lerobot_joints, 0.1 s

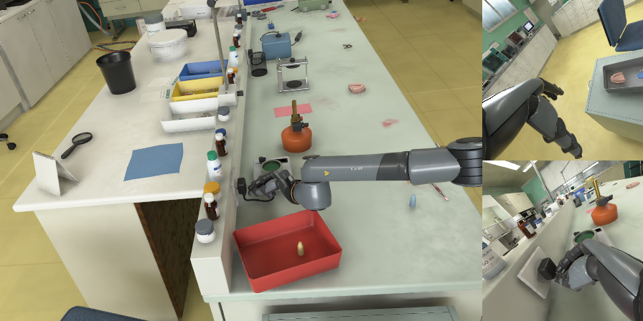R joints 90 39 129 53 3 21 -30, 539 -835 57, 57 -70 -43, -79 -62 -3, 0, tips 19 40 124, 24 58 125, 6 55 125, -13 40 67. L joints 107 45 -68 75 -101 87 -127, 606 -13 260, 0 0 -100, -100 0 0, 96, tips 17 13 122, 29 -106 123, 6 -107 125, -18 -107 121. Torso joints 399. Camera 1103 -117 792, -50 -66 -56, -73 67 -14
{"right_j1.pos": 89.6, "right_j2.pos": 39.2, "right_j3.pos": 129.3, "right_j4.pos": 52.6, "right_j5.pos": 3.2, "right_j6.pos": 21.3, "right_j7.pos": -30.4, "right_grip.pos": 0, "right_thumb_x.pos": 19.1, "right_thumb_y.pos": 40.1, "right_thumb_z.pos": 123.5, "right_index_x.pos": 24.4, "right_index_y.pos": 57.6, "right_index_z.pos": 125.2, "right_middle_x.pos": 5.6, "right_middle_y.pos": 55.0, "right_middle_z.pos": 124.7, "right_ring_x.pos": -13.1, "right_ring_y.pos": 40.1, "right_ring_z.pos": 66.6, "left_j1.pos": 106.9, "left_j2.pos": 45.0, "left_j3.pos": -67.6, "left_j4.pos": 74.6, "left_j5.pos": -101.3, "left_j6.pos": 86.9, "left_j7.pos": -127.2, "left_grip.pos": 100, "left_thumb_x.pos": 16.8, "left_thumb_y.pos": 12.6, "left_thumb_z.pos": 122.0, "left_index_x.pos": 29.1, "left_index_y.pos": -106.0, "left_index_z.pos": 123.5, "left_middle_x.pos": 5.6, "left_middle_y.pos": -106.9, "left_middle_z.pos": 124.6, "left_ring_x.pos": -18.0, "left_ring_y.pos": -107.0, "left_ring_z.pos": 121.0, "t1.pos": 398.7}

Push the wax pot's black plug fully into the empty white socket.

{"right_j1.pos": 88.7, "right_j2.pos": 39.9, "right_j3.pos": 129.3, "right_j4.pos": 50.4, "right_j5.pos": 3.8, "right_j6.pos": 22.6, "right_j7.pos": -30.7, "right_grip.pos": 1, "right_thumb_x.pos": 17.6, "right_thumb_y.pos": 38.8, "right_thumb_z.pos": 124.0, "right_index_x.pos": 24.6, "right_index_y.pos": 55.6, "right_index_z.pos": 124.6, "right_middle_x.pos": 5.6, "right_middle_y.pos": 54.6, "right_middle_z.pos": 124.6, "right_ring_x.pos": -13.5, "right_ring_y.pos": 40.1, "right_ring_z.pos": 66.7, "left_j1.pos": 107.1, "left_j2.pos": 44.8, "left_j3.pos": -67.6, "left_j4.pos": 74.4, "left_j5.pos": -101.3, "left_j6.pos": 87.0, "left_j7.pos": -127.2, "left_grip.pos": 100, "left_thumb_x.pos": 16.8, "left_thumb_y.pos": 12.6, "left_thumb_z.pos": 122.0, "left_index_x.pos": 29.1, "left_index_y.pos": -106.0, "left_index_z.pos": 123.5, "left_middle_x.pos": 5.6, "left_middle_y.pos": -106.9, "left_middle_z.pos": 124.6, "left_ring_x.pos": -18.0, "left_ring_y.pos": -107.0, "left_ring_z.pos": 121.0, "t1.pos": 398.6}
